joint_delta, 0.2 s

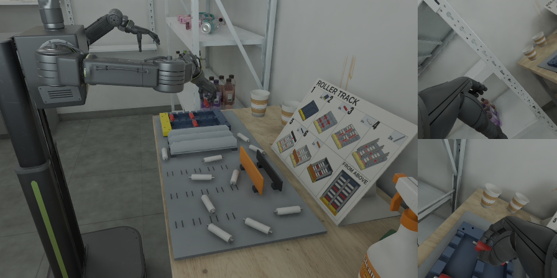R joints 84 15 -93 88 53 -70 96, 576 49 111, -6 27 -96, 98 -18 -11, 13, tips 12 25 105, 21 49 106, 6 51 105, -8 34 49, -18 34 44. L joints 133 116 -104 131 77 -68 16, 389 441 280, 31 0 -95, -95 0 -31, 81, tips 13 10 103, 18 -89 104, 3 -90 105, -11 -90 102, -24 -88 86. Torso joints 789. Base. Camera 252 -1100 541, 25 85 -46, 96 -28 0

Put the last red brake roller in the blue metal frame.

R509603500668629505501488t502515496i498493498m499494497r500501499l500500500 L501496503498502496501500t500500500 T497 B500500500
